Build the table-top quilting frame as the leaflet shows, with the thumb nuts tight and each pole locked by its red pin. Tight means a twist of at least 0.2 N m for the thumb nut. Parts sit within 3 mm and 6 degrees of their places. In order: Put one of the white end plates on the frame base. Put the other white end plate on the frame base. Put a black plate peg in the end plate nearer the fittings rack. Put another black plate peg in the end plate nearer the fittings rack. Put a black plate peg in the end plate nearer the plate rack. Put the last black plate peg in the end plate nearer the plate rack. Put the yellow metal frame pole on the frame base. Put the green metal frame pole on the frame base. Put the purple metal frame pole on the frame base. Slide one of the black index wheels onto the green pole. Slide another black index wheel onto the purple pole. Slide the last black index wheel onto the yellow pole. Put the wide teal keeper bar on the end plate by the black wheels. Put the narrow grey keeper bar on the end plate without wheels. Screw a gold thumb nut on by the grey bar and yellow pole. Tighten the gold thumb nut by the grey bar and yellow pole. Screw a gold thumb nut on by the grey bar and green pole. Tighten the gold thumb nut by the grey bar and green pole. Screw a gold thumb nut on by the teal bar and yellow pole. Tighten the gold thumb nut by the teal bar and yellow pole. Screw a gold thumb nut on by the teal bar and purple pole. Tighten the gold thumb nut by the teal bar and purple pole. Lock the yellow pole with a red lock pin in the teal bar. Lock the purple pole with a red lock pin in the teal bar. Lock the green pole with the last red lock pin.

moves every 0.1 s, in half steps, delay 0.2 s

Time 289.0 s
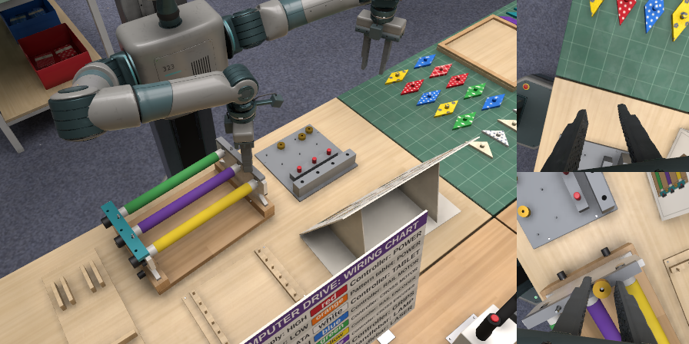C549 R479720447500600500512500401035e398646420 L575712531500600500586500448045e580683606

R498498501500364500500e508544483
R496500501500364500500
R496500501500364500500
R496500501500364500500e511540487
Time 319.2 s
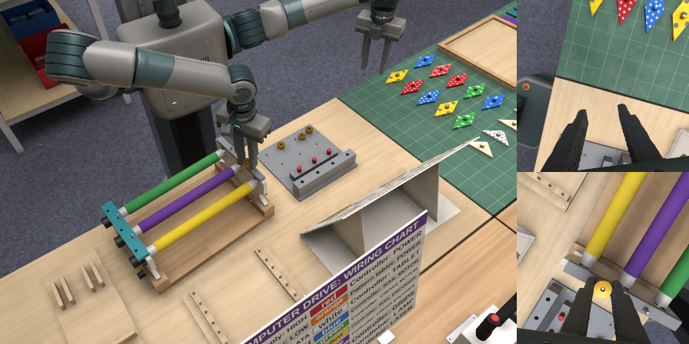C549 R479720447500600500417500556025e400622438 L575712531500600500586500448045e580683606

R498496501500512500500
hold
hold
hold
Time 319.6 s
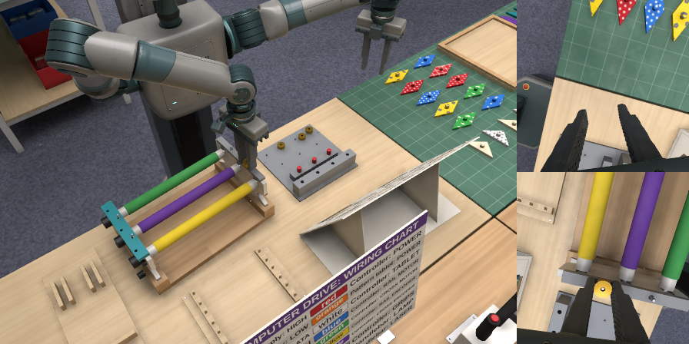C549 R479720447500600500432500573025e400620440 L575712531500600500586500448045e580683606

hold
hold
R496498501499502498490
hold
hold
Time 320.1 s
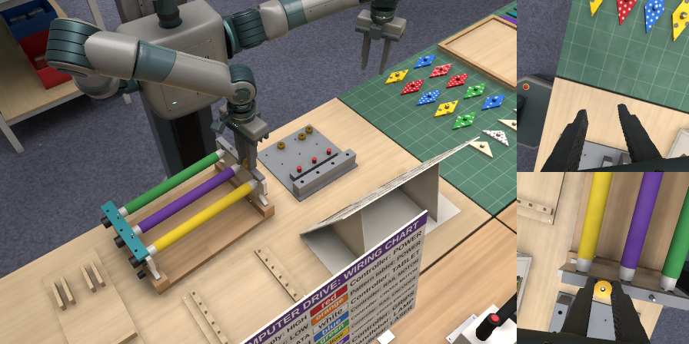C549 R479720447500600500432500573024e400620441 L575712531500600500586500448045e580683606

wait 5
R497496503500500500500
hold
hold
hold
R496498501500522500500
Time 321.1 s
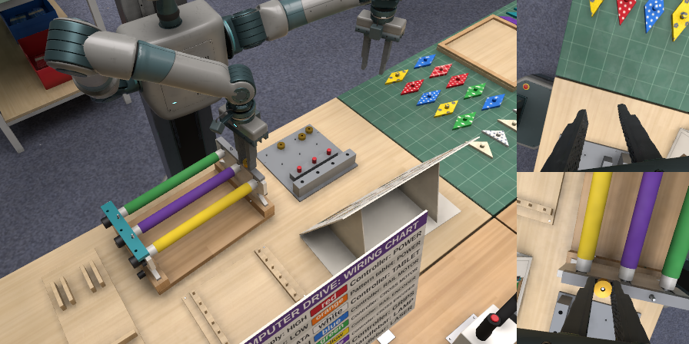C549 R479720447500600500433500574024e400619441 L575712531500600500586500448045e580683606

R496498501500542500500
R496498501500560500500
R499496502500566500500
R499496502500568500500
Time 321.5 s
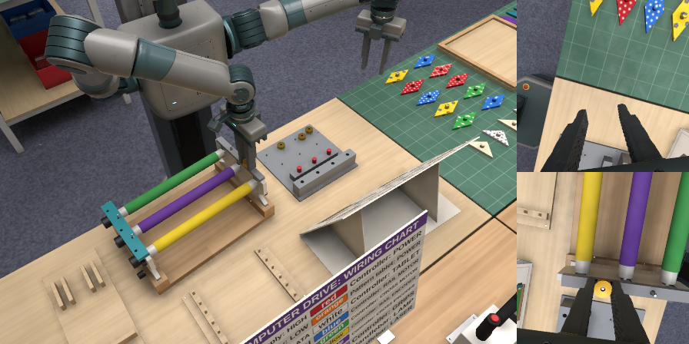C549 R479720447500600500442500582024e400618442 L575712531500600500586500448045e580683606

R497498503500570500500e523468548
R497498503500570500500e537454579
R497498503500566500500e549446603
R496496501500548500500e543460588
